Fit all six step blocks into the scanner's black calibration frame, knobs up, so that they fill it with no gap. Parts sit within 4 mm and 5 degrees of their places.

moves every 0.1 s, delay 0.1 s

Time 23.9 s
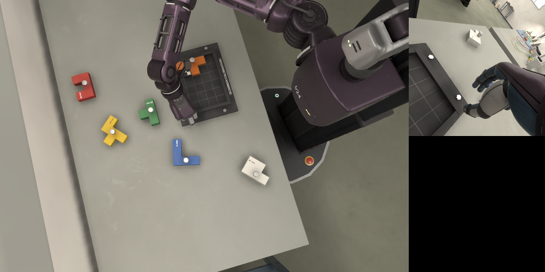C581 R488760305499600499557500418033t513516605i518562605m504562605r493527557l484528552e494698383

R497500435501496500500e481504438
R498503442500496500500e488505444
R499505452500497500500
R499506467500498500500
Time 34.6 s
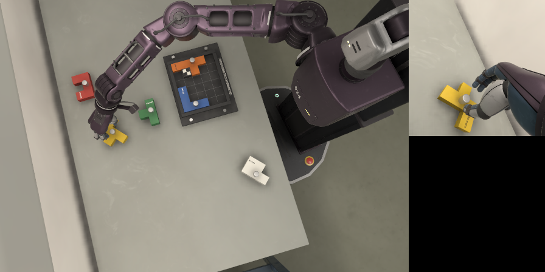C581 R426762299501600500441501419034t513516604i518562605m504563605r493527557l484528552e488700359

R501504499500500501500
R502509499
R502514499500500501500
R501517500e500508495
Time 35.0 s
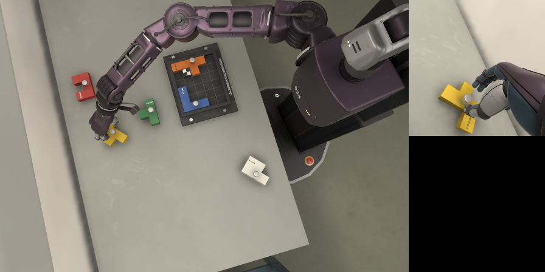C581 R426765299500600500441500419034t513516604i518562605m504563605r493527557l484528552e488702358

R501513500
R501508499
hold
hold
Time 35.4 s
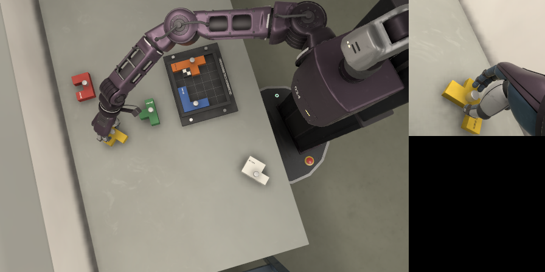C581 R425770299499600500441500419034t513516604i518562605m504563605r493527557l484528552e488704357

R501499500
hold
Rt500506500i500494500m500494500
Rt499511501i501495501m499495501
Rt499513499i500491498m500491497
Rt500514498i500490497m500491496
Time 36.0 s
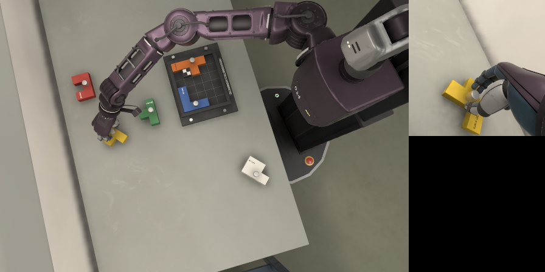C581 R425770299499600500441500419019t512525605i519557606m503557605r493527557l484528552e488705356

Rt502516496i499490497m500491496
Rt502516497i500492498m500493498
Rt502517495m500493498
Rt502518494i499491497m501493497
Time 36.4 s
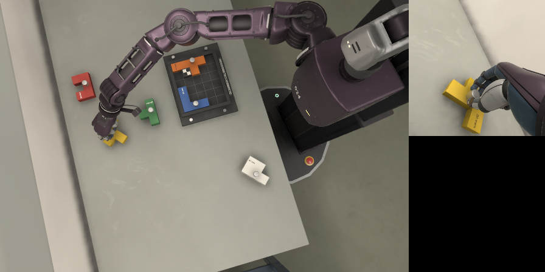C581 R425770299499600500441500419010t512529605i519553604m503551603r493527557l484528552e488705356

Rt502519494
hold
Ri499491497
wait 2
R506493503500498500500
R513484507500496500500
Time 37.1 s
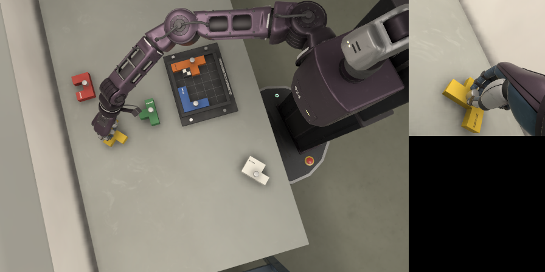C581 R426770299500600500442500419010t513530605i519553605m503551603r493527557l484528552e488704358

R522470515500492501500
R532458523500488501500
R542455530500485501500
R549459535500482500500
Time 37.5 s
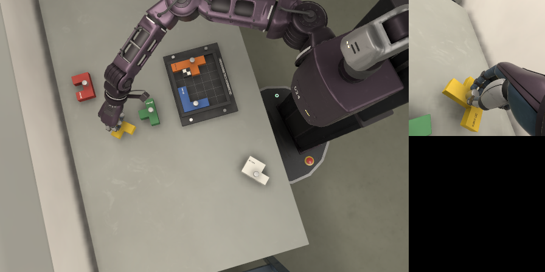C581 R436757306498600500452499412009t513530605i519553605m503551603r493527557l484528552e489696371

R552472536501480500500e524486552
R553484537501479500500e527495549
R553493536500480500500e531502547
R553498538500480500500e533504543
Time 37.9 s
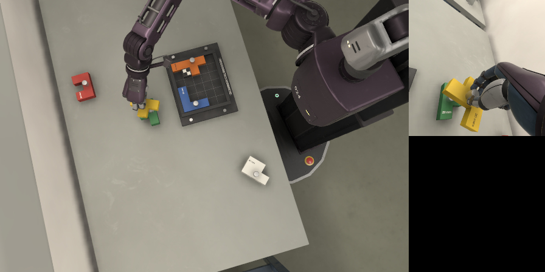C581 R457748322497600500479500402009t513530605i519553605m503551603r493527557l484528552e499691393

R552504537500480500500
R551510535500481500500
R546519532500483500500
R538525527500485500500
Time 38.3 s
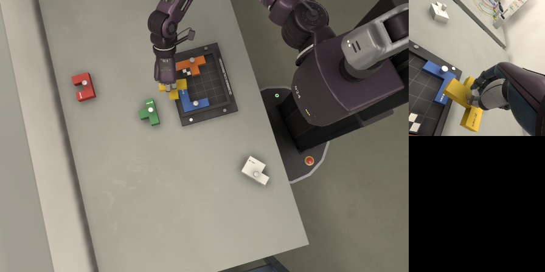C581 R478751337496600499506499400009t513530605i519553605m503551603r493527557l484528552e514693410

R526522518500489499500
R516514510501493499500
R508507504
hold
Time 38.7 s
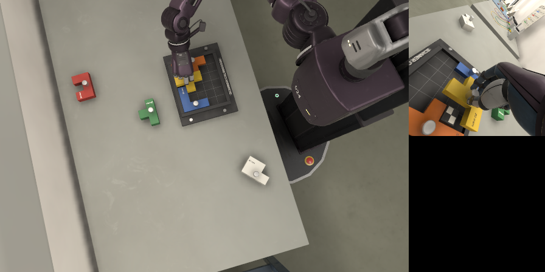C581 R488759344497600499520499402009t513530605i519553605m503551603r493527557l484528552e521696416

R501499500
hold
R501499499500500501500
R501500499501500502500
R501502500501500504500
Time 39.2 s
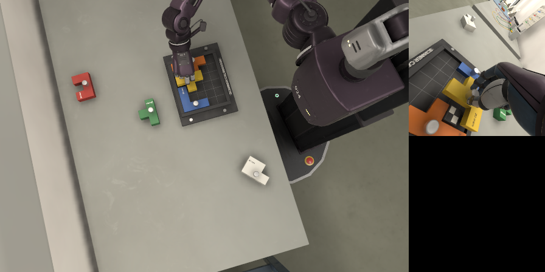C581 R488759344496600499520500402009t513530605i519553605m503551603r493527557l484528552e522696416

R500504501501500503500
R500505500
R501504499
R501502499
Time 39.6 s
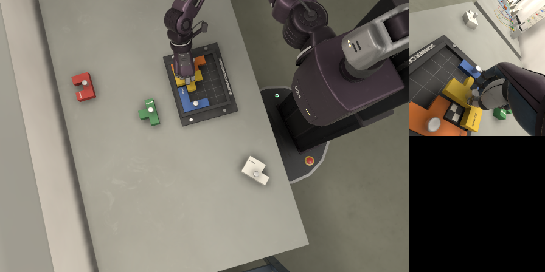C581 R488762345493600500520502402009t513530605i519553605m503551603r493527557l484528552e522696416

R501502499
R501502499
R501502499
R500502499
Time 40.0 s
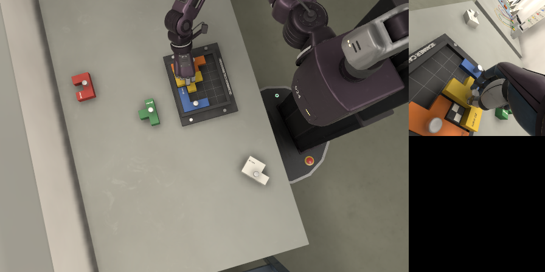C581 R488763345493600500520502402009t513530605i519553605m503551603r493527557l484528552e521696416

R500502499
R501501499
R501501499
R501502500
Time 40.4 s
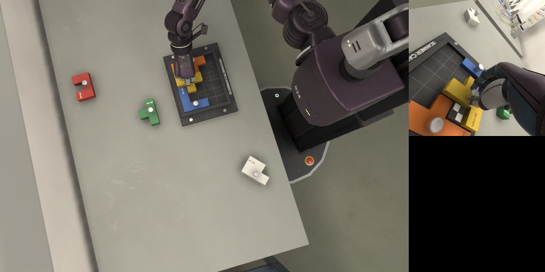C581 R488764345493600500520502402009t513530605i519553605m503551603r493527557l484528552e521697416

R501502500
R501502499
R500502499
R500502500
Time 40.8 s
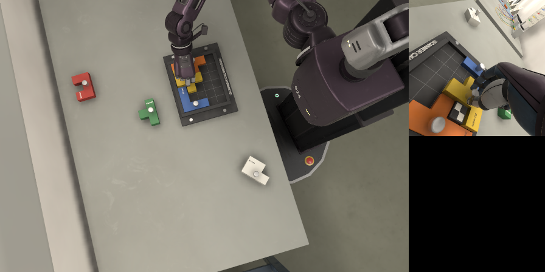C581 R488765345493600500520502402009t513530605i519553605m503551603r493527557l484528552e521697416

R500502500500501500500
R500502500
R500502500
R501502500
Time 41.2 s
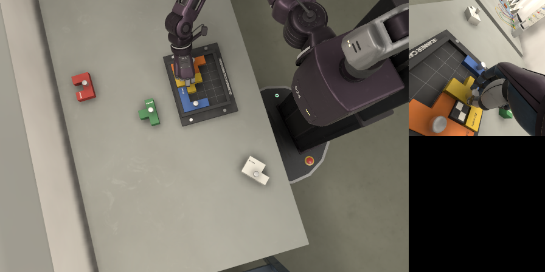C581 R488767345493600500519501402009t513530605i519554605m503552603r493527557l484528552e521697416

hold
R501498499
hold
hold
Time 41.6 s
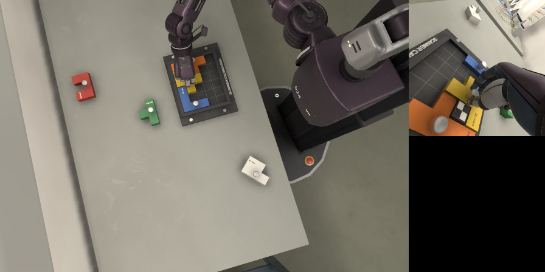C581 R488767345493600500519502402009t513531605i519554605m503552603r493527557l484528552e521697416

hold
hold
hold
R500499500t501490500i500504499m500505499
Rt504491500m501505499
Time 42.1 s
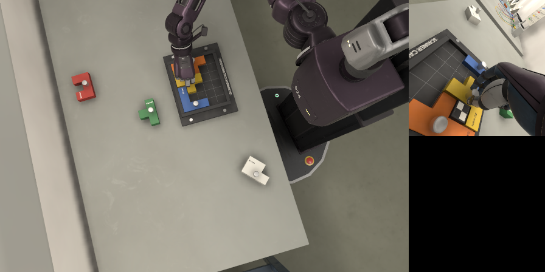C581 R488767345493600500519502402009t513531605i519554605m503552603r493527557l484528552e521697416

Rt506491499i499505499
Rt501488500i499505500m501505499
Rt497490500i500506501m500507501
R501500499t495494500i500504501m499506502
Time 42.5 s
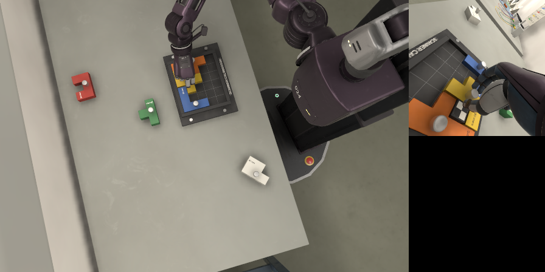C581 R488767345493600500519501402025t517521605i518559604m504557602r493527557l484528552e521697416

Rt497499499i500501501m499503502
Rm499501502
Rt499502499m500500501
hold
Rt500501500i499500500
hold
R500498499
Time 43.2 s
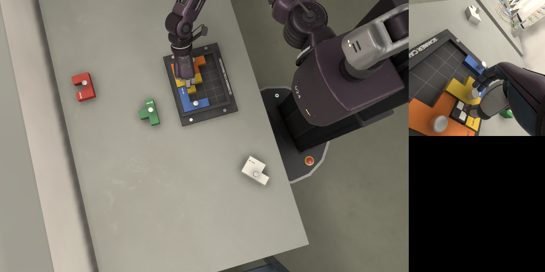C581 R488767345493600500519501402033t512517604i518562605m504563605r493527557l484528552e521697416

R500491499
R501483499
R501479499
R501480499
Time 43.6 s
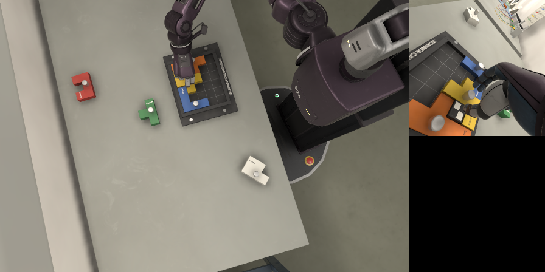C581 R488763345493600500519502402033t513517604i517562605m504563605r493527557l484528552e522697416

R500487499
hold
hold
hold
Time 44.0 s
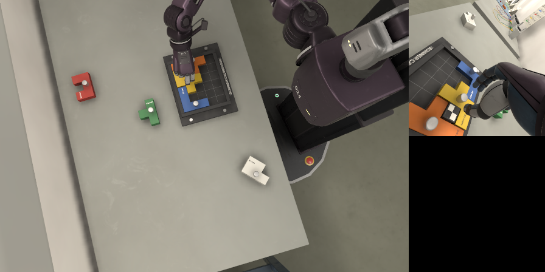C581 R488758345493600500519502402033t513517604i517562605m504563605r493527557l484528552e523696417

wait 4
R500500499 B499498502
B495493509
B489484518
B484475528
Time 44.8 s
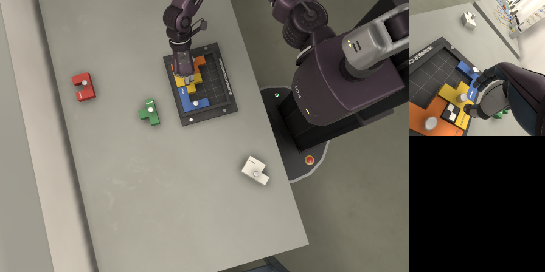C581 R488758345493600500521502402033t513517604i517562605m504563605r493527557l484528552e521696419

B480468536
B475461544
B471455551
B469450556
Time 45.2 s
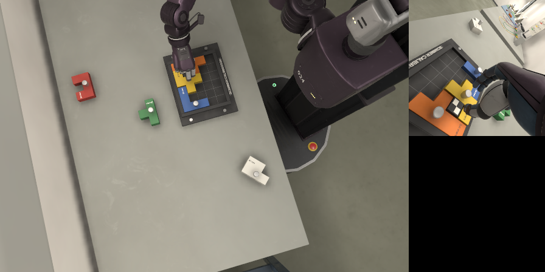C581 R488758349493600499531502405033t513517604i517562605m504563605r493527557l484528552e514696425

B467445561
B466444563
B465442565
B466443564
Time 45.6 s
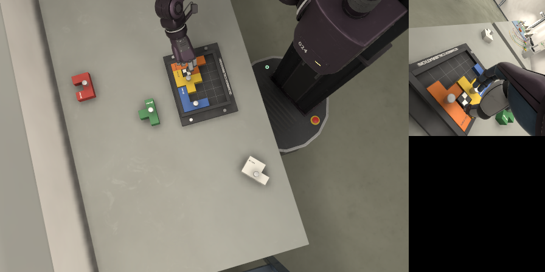C581 R487758358493600498550501413033t513517604i517562605m504563605r493527557l484528552e495696438

B466444563
B467447560
B470451555
B473456549
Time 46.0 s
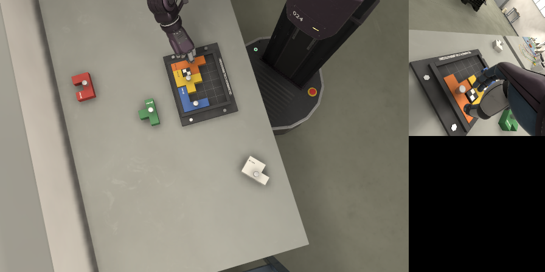C581 R485758365494600497565501424033t513517604i517562605m504563605r493527557l484528552e479696445

B476462543
B480469536
B485478526
B491486516
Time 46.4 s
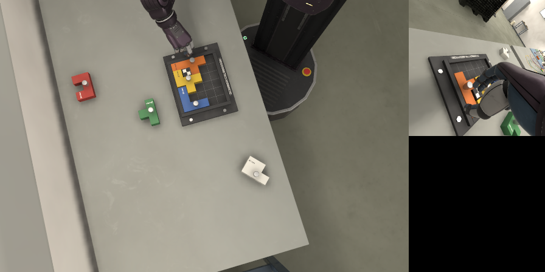C581 R483758368494600496573501432033t513517604i517562605m504563605r493527557l484528552e470696447

B496494507
R501500498
hold
hold
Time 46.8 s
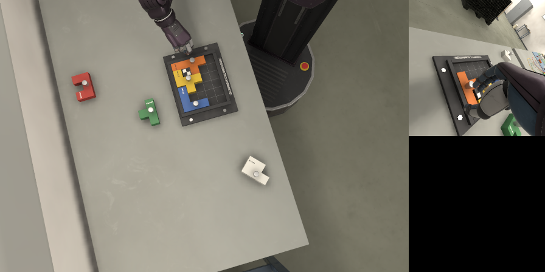C581 R483758369494600496575502434033t513517604i517562605m504563605r493527557l484528552e467696447

hold
R495500498500504500500
R489500495500509500500
R478499491500516500500
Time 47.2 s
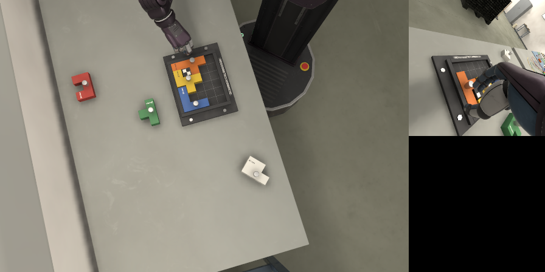C581 R482758369494600496574501432033t513517604i517562605m504563605r493527557l484528552e467696447

R466499488501524499500
R455500484501532499500
R448500481500537499500
R444500480500539500500
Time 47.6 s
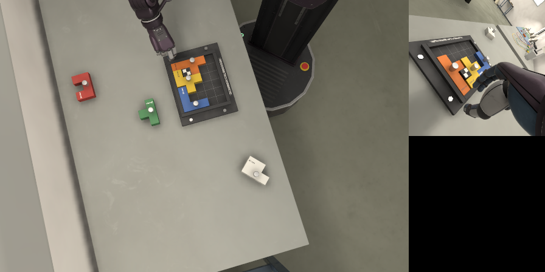C581 R465758363495600499541501409033t513517604i517562605m504563605r493527557l484528552e466696445

R444500480500540500500
R444499480500541499500
R443499480499541499500
R443499480499540500500e493496468
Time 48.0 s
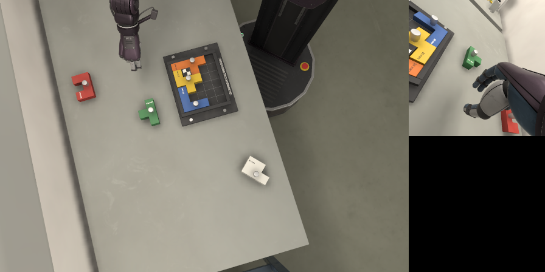C581 R442758355498600502484502401033t513517604i517562605m504563605r493527557l484528552e464696437

R443499480499541501500e495497461
R443498479499541501500
R446500480499539501500
R452503483499535501500
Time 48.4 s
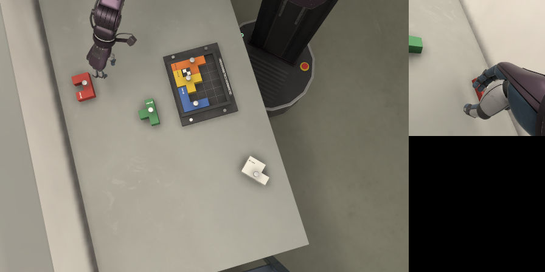C581 R417758346501600501432501427033t513517604i517562605m504563605r493527557l484528552e462696418

R460505486499529501500
R472507490500521501500
R484506494500513501500
R493503498500506502500
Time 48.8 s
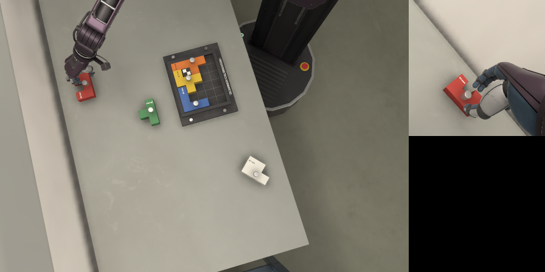C581 R402761341501600500410501456033t513517604i517562605m504563605r493527557l484528552e465701401

hold
hold
hold
hold
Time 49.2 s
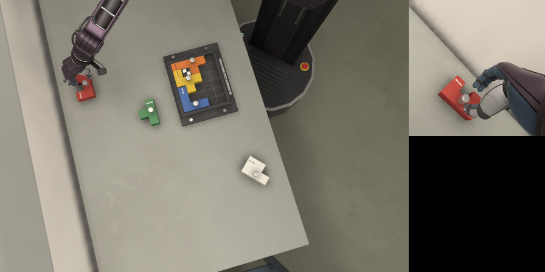C581 R401761341500600500409500459033t513517604i517562605m504563605r493527557l484528552e466701400

hold
R501498500
hold
hold
hold
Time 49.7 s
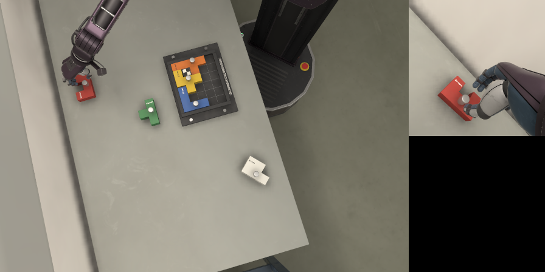C581 R400761341500600500409500459033t513517604i517562605m504563605r493527557l484528552e466701399

R502504501500501500500
R502509501
R502514501
R502516500
R502513500
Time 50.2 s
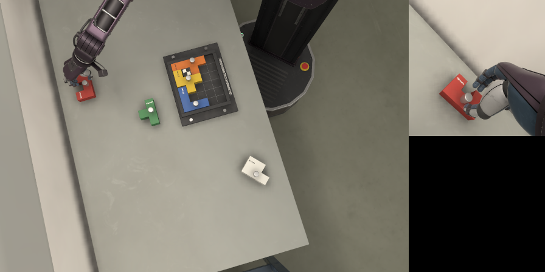C581 R401766341500600500408500460033t513517604i517562605m504563605r493527557l484528552e467704398

R502508500
R501503501
hold
hold
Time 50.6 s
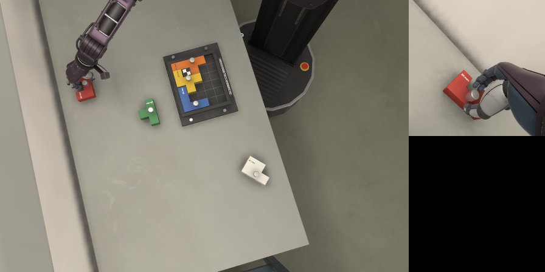C581 R401769341500600500408500460033t513517604i517562605m504563605r493527557l484528552e467706397

hold
Rt500512500i501495501m499495501
Rt500514499i501491499m500491498
Rt500515499i501491499m500491498
Rt501515497i500490497m500490496
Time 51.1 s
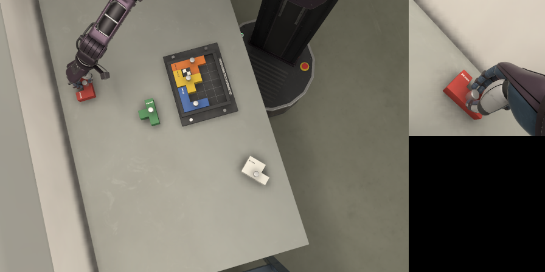C581 R401769341500600500408500460017t513527604i518556605m503557604r493527557l484528552e467706397

Rt501515497i500491498m500492498
Rt501518495i499490497m500492498
Rt501520493i499490496m501492497
Rt501521492i499490496
Rt501521492
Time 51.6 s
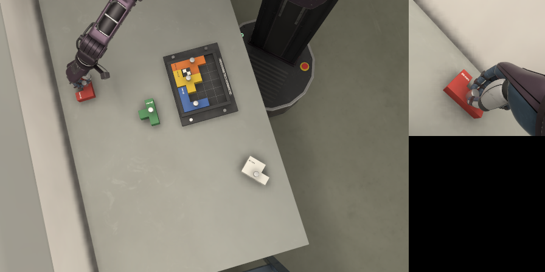C581 R401769341500600500408500460009t513531605i519554604m503551603r493527557l484528552e467706397

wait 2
R508493500
R516484499
R527470500e490472529
R540459500e490468532
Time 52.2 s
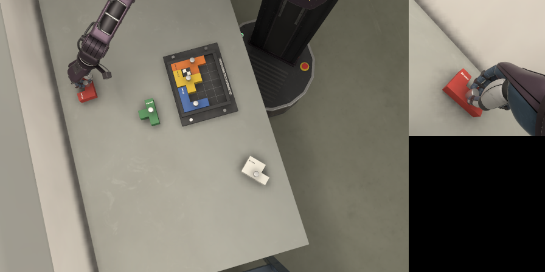C581 R403767340500600500408500460009t513532605i519555604m503552603r493527557l484528552e466703401

R553460499e495473532
R562466498499501501500e497480527
R566478498
R566489498
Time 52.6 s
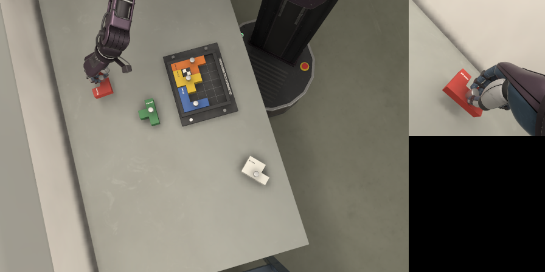C581 R427751340498600499408498461009t513532605i519555604m504552603r493527557l484528552e463691415

R567495497500500500500
R568498497e502489487
R568499497501501500500e504480477
R567498497e508472468
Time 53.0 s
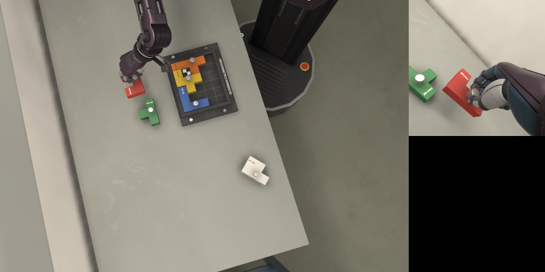C581 R454750339497600499408497461009t513532605i519555604m504552603r493527557l484528552e463686411

R568499497500501500500e513469460
R567498498e521465452
R568498498e530463445
R567499498501501501500e540464440
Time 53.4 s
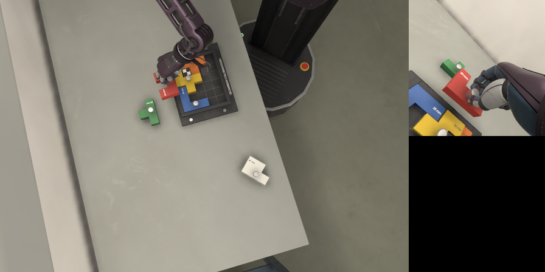C581 R482750338497600498407496462009t513532605i519555604m504552603r493527557l484528552e471672392

R563501498e545472443
R560504498501501501500e550479446
R547511499e547489455
R534518500500500501500e537501465
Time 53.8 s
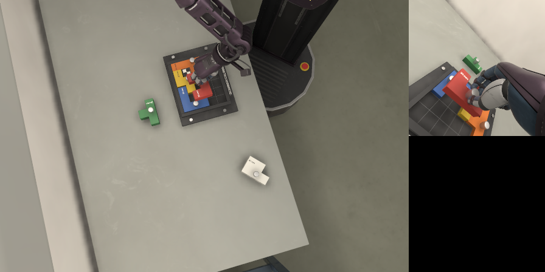C581 R505751337495600499407495464009t512532605i519555604m504552603r493527557l484528552e486664374

R520518500e522509477
R509513500e509510488
R503507500e503506495
hold
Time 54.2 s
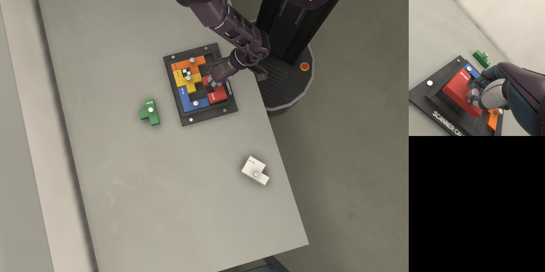C581 R514758337495600499407495464009t512532605i519555604m504552603r493527557l484528552e497667362

hold
hold
R502499500502502499500
R502501500504504498500
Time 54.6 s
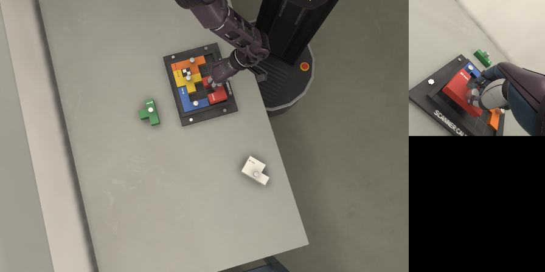C581 R514759337495600499407495464009t512532605i519555604m504552603r493527557l484528552e497667362

R502503500504504498500
R502504500503502499500
hold
hold
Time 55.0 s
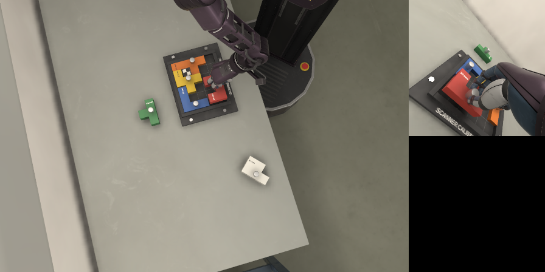C581 R515760337498600504405499468009t512532605i519555604m504552603r493527557l484528552e497668362

hold
hold
R501499500499501501500
R501500500
R501501501
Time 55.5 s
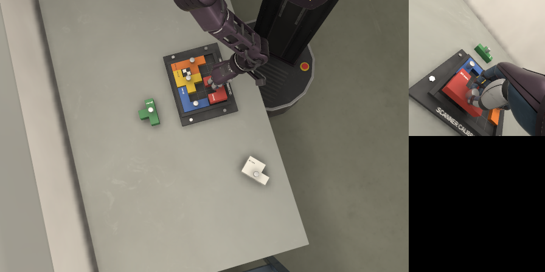C581 R515760336497600504405499468009t512532605i519555604m504552603r493527557l484528552e497669362

R501501501
R501501501
R501502500
R502502500
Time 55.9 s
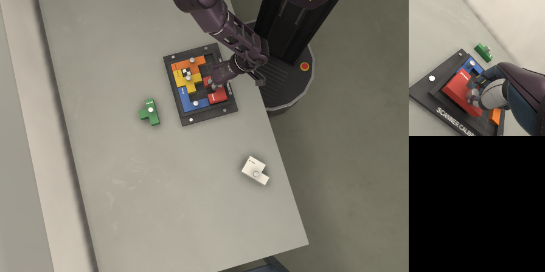C581 R515762337497600504405498469009t512532605i519555604m504552603r493527557l484528552e497670361

R502502500
R501501500
R501501501
R501502501
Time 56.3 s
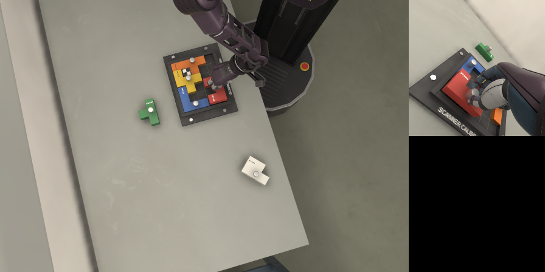C581 R515763336497600504405498469009t512532605i519555604m504552603r493527557l484528552e497671361

R501502501
R501501500
R502502500
R503502499
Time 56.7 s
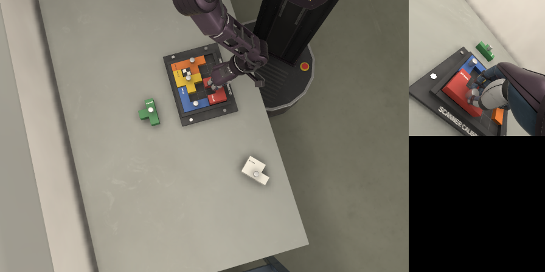C581 R515764337497600504405499469009t512532605i519555604m504552603r493527557l484528552e497672360

R503502499500501500500
R503502499
R502502500
R502502500
